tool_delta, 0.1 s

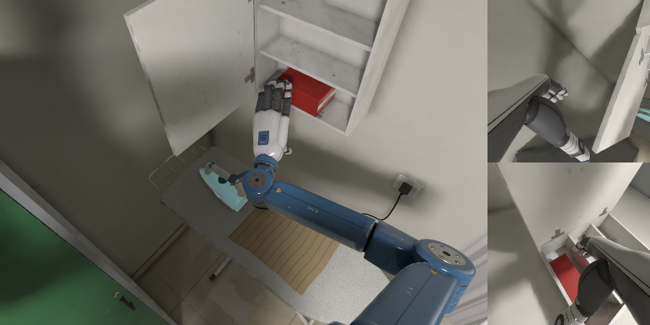R 88 785 713, 50 45 74, -19 -77 60, 136, tips 20 -39 161, 30 172 161, 6 172 162, -18 173 157, -40 167 131. L -244 282 688, -19 97 -16, 30 -10 -95, 136, tips 21 15 175, 30 -148 177, 6 -149 178, -18 -150 173, -40 -147 146. Camera 2165, -3 82 57, 100 4 0

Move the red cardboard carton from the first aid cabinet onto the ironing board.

R496501495501493466500t502500500i500500500m500500500r500500500l499502498 L501500500
